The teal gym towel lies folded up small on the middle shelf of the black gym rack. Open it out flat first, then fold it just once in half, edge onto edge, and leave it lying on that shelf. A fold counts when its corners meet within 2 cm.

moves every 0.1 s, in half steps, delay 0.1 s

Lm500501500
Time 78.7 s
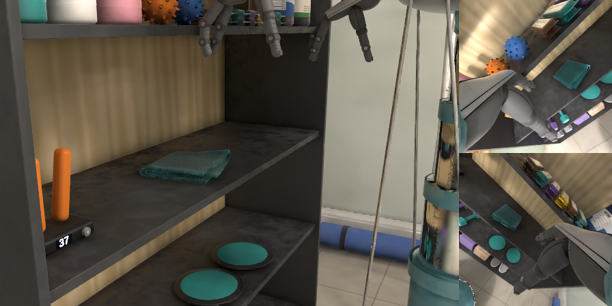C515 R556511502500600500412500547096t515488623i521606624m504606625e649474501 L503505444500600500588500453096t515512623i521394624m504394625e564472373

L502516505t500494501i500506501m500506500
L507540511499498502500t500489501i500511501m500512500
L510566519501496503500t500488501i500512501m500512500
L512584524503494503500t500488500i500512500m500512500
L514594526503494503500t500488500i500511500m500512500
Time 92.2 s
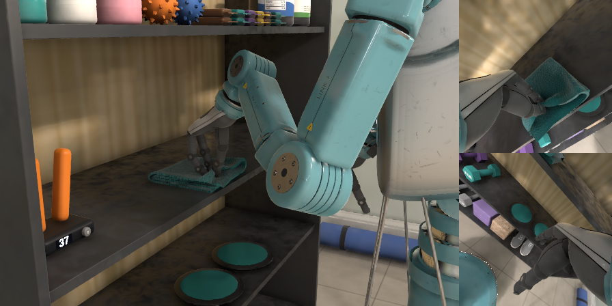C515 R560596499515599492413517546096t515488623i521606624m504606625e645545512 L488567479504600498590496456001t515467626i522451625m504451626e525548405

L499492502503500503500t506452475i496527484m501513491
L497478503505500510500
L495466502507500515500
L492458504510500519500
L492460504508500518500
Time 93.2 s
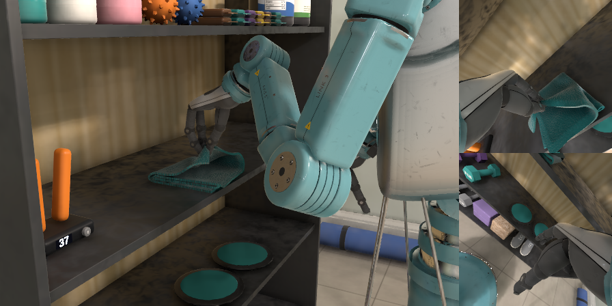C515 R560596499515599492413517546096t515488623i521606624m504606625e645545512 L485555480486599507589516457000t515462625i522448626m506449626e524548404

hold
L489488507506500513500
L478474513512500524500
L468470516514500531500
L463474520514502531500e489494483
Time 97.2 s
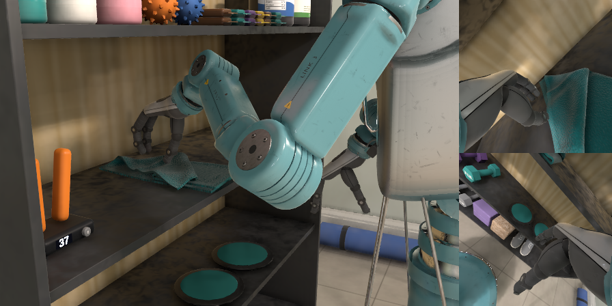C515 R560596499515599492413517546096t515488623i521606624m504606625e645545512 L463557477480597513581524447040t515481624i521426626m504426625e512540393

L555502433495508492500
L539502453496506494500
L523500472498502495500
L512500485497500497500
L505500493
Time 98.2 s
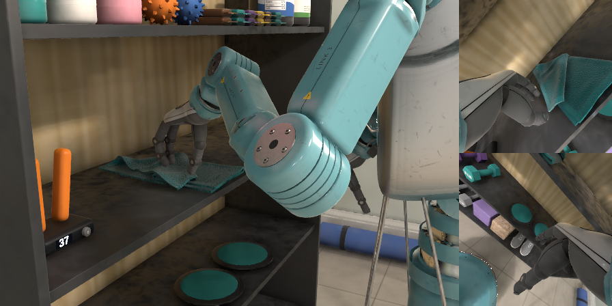C515 R560596499515599492413517546096t515488623i521606624m504606625e645545512 L474560464489599508577514438040t515481624i521426626m504426625e516535376

L494536515495510492500
L498532506
L497530501498502499500
L500520500498500499500
hold
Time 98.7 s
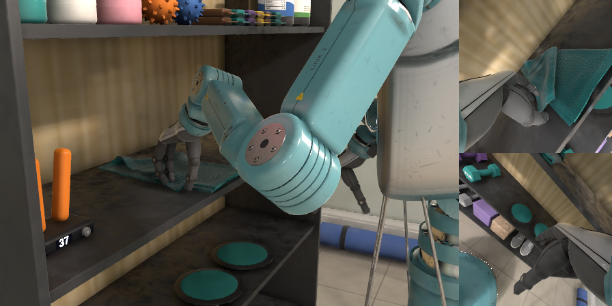C515 R560596499515599492413517546096t515488623i521606624m504606625e645545512 L473569467495600505573507432040t515481624i521426626m504426625e514535379

hold
hold
L500502500t500497500i500504500m500503500
L499502502t500495500i500506500m500505500
L497502501
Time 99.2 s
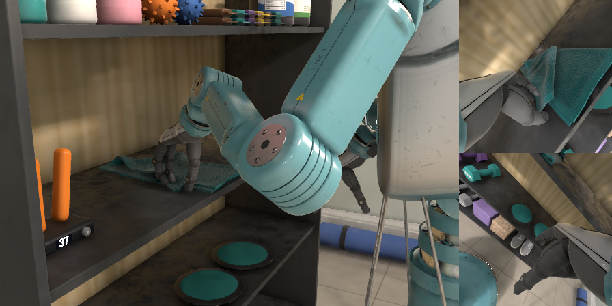C515 R560596499515599492413517546096t515488623i521606624m504606625e645545512 L473569467495600505573507432037t515479624i521427626m504428625e515536379

L497502501t500496500i500506500m500505500
L497502501t500496500i500506500m500505500
L499502504t500496500i500506500m500505500
L499500504t500496500i500507500m500505500
Lt500495500i500507499m500505500
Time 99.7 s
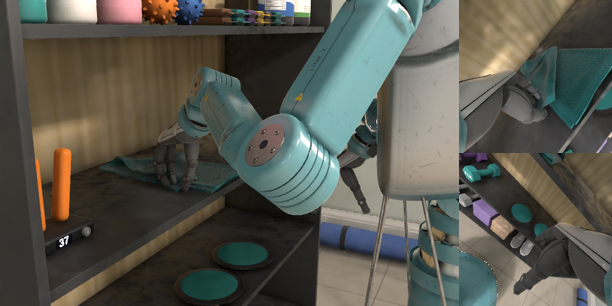C515 R560596499515599492413517546096t515488623i521606624m504606625e645545512 L472569468495600505573507432023t515473624i521435626m504436625e514536380

L497502501t500495500i500507499m500505500
L497502503t500495500i500507500m500505500
Lt500495500i500505500m500505500
L497500501t500495500i500506500m500505500
L497502501t499495500i500507499m500505500
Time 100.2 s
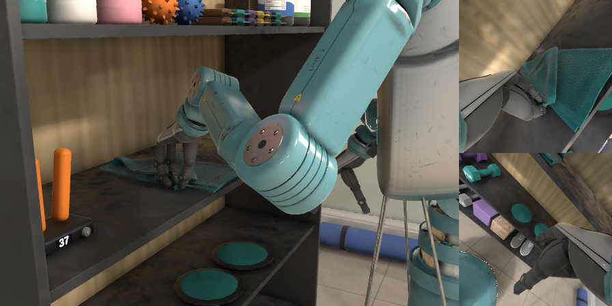C515 R560596499515599492413517546096t515488623i521606624m504606625e645545512 L472569468495600505573507432008t516466625i521444626m504443625e514536381

L497502501t499494500i500508499m500505500
Lt500494500i500508498m500505500
Lt500493499m500505500
Lt501489497i499508498m500503499
L499500502t502473489i497518492m501507495
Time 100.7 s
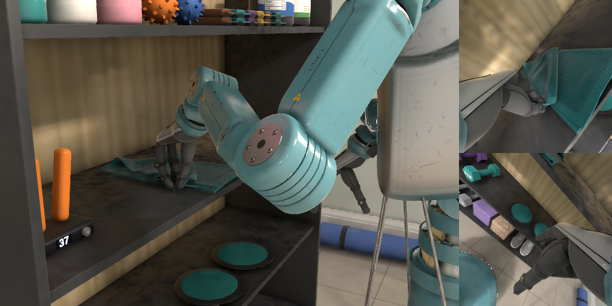C515 R560596499515599492413517546096t515488623i521606624m504606625e645545512 L471569468495600505573507432000t515463626i522448626m504450626e514536381

L500486504505500504500t505460479i496527486m501512492
L501472509509500510500t506458476i495529484m501512493
L500460511512500513500t507465479
L498456512512500515500t507467480m500511494
L500460511510500512500
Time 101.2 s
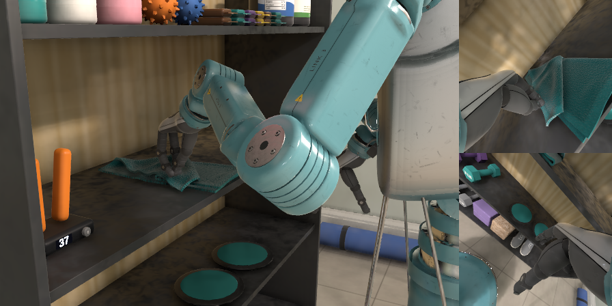C515 R560596499515599492413517546096t515488623i521606624m504606625e645545512 L471563470488599511572516433000t513452622i522454624m504453624e514536380

L501470509509500510500
L500484504
Lt503495499i499502499m499501500
hold
Lt502497499i499501499m499500500
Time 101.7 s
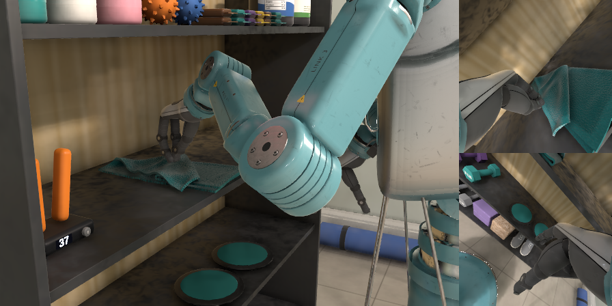C515 R560596499515599492413517546096t515488623i521606624m504606625e645545512 L471558472482597516571524434000t513454623i522451625m504452624e515536380

Lt502492496i499506497m500501499
Lt502493496m500501499
L502502494500510500500t501501499i501500500m499495501
L504504489500522500500t500516501i501486502m498483502
L506506485500528500500t500528501i501478502m499477502
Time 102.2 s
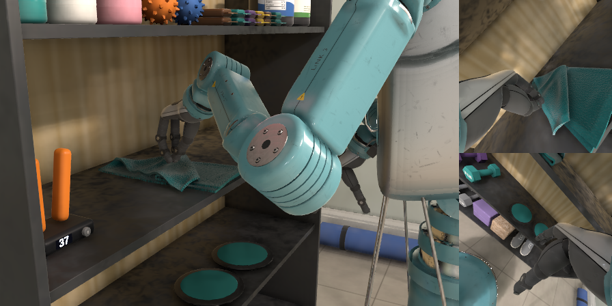C515 R560596499515599492413517546096t515488623i521606624m504606625e645545512 L471558471483597517568524430000t513454622i523449625m503449625e515536379

L506506485500528500500t500526501i501479501m500481500
L506508485499530497500t501515500i499486499m501488499
L506508485499530497500m501495500
L506508485498528499500t501501501m501498500
L507508488498526499500i499500500m501500500
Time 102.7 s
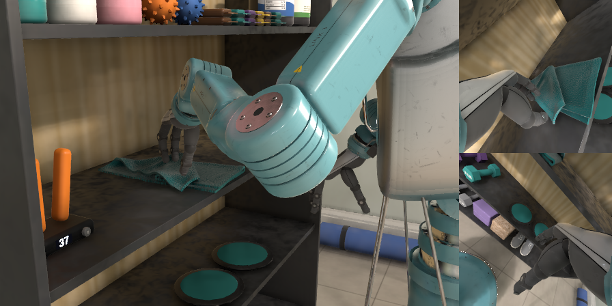C515 R560596499515599492413517546096t515488623i521606624m504606625e645545512 L473560468489597520547523415042t514481623i523425626m503425626e511526369

L503510491499522497500
L502516494497518497500m501501500
L501516496496514499500t501499500i499501499
L501516496496512499500
L501520496498510499500
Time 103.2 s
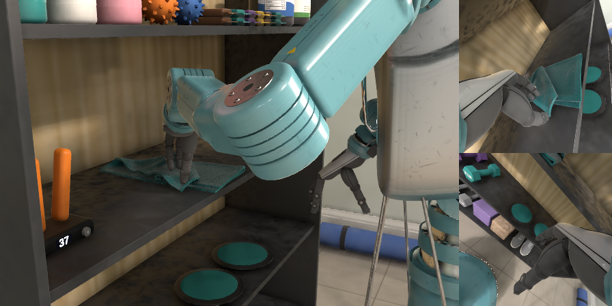C515 R560596499515599492413517546096t515488623i521606624m504606625e645545512 L474563466493598519532520407040t515481624i521426625m504426626e508520366

L501522498
L500524500500502500500
L502524501
L502516501
hold
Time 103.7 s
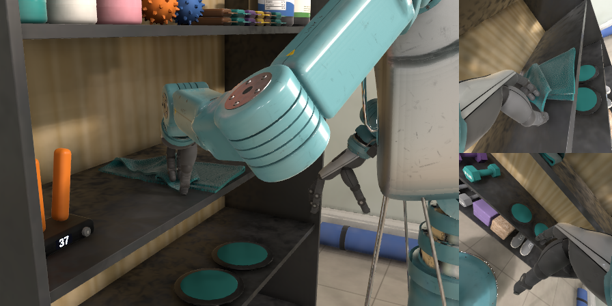C515 R560596499515599492413517546096t515488623i521606624m504606625e645545512 L474569465494598519529520406040t515481624i521426625m504426626e508521367

hold
L499504502t500496500i500504500m500506499
L499502504
L498502506t500496500i500504500m500505500
L498502506502500501500t500496500i500504500m500504500
